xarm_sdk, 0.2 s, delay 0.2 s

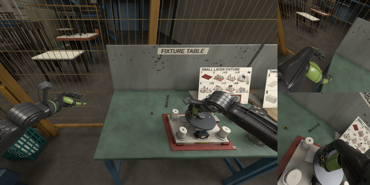R 489 -300 141, -1 -1 -100, 98 -18 0, 13, tips 15 33 124, 24 60 126, 6 61 125, -10 42 57, -22 41 52. L 516 303 233, 54 -61 -57, -74 -67 1, 63, tips 15 -8 124, 24 -86 126, 6 -86 125, -10 -40 66, -21 -39 59. Base. Camera 109 0 583, 80 0 -60, 0 -100 0
right.set_servo_cartesian([488.6, -300.3, 141.2, -179.8, 0.7, 79.8])
right.set_gripper_position(114)
right.move_thumb(15.3, 32.6, 124.4)
right.move_index(24.2, 59.7, 125.9)
right.move_middle(6.0, 61.2, 125.3)
right.move_ring(-10.4, 41.6, 57.1)
right.move_little(-22.0, 41.4, 51.6)
left.set_servo_cartesian([516.4, 303.4, 233.4, 179.5, -55.0, -47.6])
left.set_gripper_position(559)
left.move_thumb(14.9, -7.8, 124.2)
left.move_index(24.0, -86.0, 125.7)
left.move_middle(6.4, -85.9, 125.3)
left.move_ring(-9.8, -40.2, 66.1)
left.move_little(-21.2, -38.5, 59.1)
base.move(0.0, 0.0, 0.0)

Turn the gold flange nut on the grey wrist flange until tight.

right.set_servo_cartesian([488.8, -301.9, 140.9, -179.7, 0.3, 124.3])
right.set_gripper_position(87)
right.move_thumb(14.6, 35.6, 124.5)
right.move_index(23.5, 59.1, 125.0)
right.move_middle(6.0, 60.6, 125.3)
right.move_ring(-10.1, 40.2, 65.8)
right.move_little(-20.9, 38.9, 59.2)
left.set_servo_cartesian([516.9, 303.4, 233.1, 179.3, -55.0, -47.5])
left.set_gripper_position(562)
left.move_thumb(15.0, -8.1, 124.2)
left.move_index(24.0, -86.2, 125.7)
left.move_middle(6.4, -85.3, 125.3)
left.move_ring(-9.9, -40.2, 66.0)
left.move_little(-20.8, -38.6, 58.9)
